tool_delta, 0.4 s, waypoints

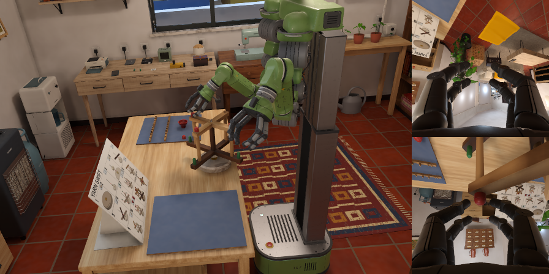R -130 752 1594, -71 68 -17, 25 1 -97, 34, tips 18 -25 146, 18 25 146, -18 24 146, -18 -24 146. L 70 559 937, -52 70 -49, 69 0 -72, 37, tips 18 26 146, 18 -26 147, -18 -26 146, -18 26 146. Base. Camera 1032, -4 50 87, 100 7 0

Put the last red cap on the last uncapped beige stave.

R469478475500500501501t500501500i500500500m500501500r500499500 L500500501500500501500t500499500i500500500m500500500r500499500 B500500500
